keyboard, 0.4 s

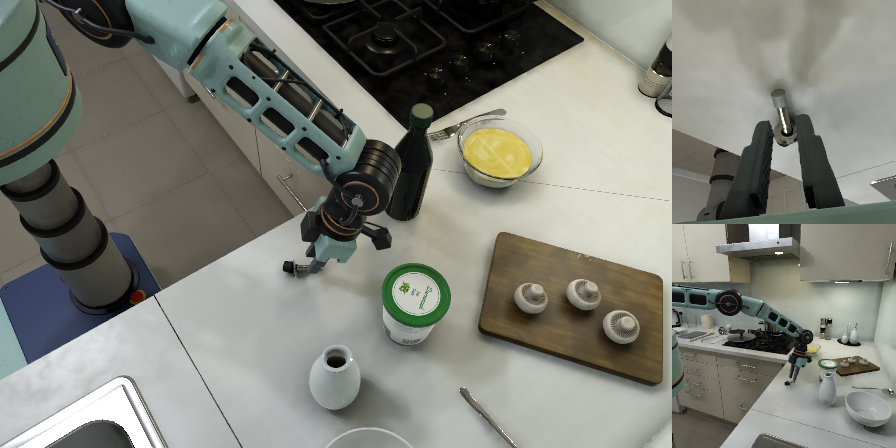R -22 775 433, -34 94 -4, 12 0 -99, 19. Camera 794, 2 83 55, 100 -3 0

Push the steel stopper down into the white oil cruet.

> a5 f14 s1
